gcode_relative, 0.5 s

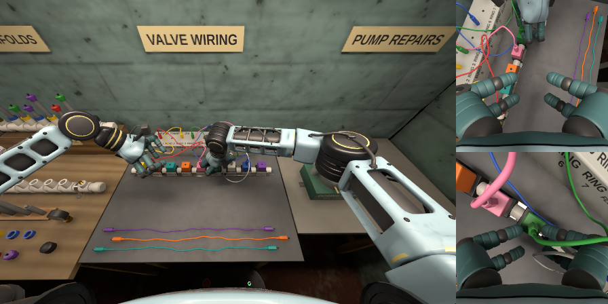R 509 45 65, 22 8 -97, 57 -82 7, 23, tips 19 -19 110, 19 20 109, -19 23 110, -19 -19 109. L 440 215 190, 15 -57 -81, -97 -26 0, 37, tips 19 27 111, 19 -27 111, -19 -26 111, -19 27 111. Base. Head 0 49. Camera 131 3 590, 66 0 -75, 0 -100 0

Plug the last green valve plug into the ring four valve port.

T1 G91 G1 X-23.6 Y-8.9 Z52.2 A0.0 B0.0 C0.0 S21.9
T1 M100 (index) 0.0 -1.5 -0.2
T1 M100 (middle) 0.0 -4.9 -1.2
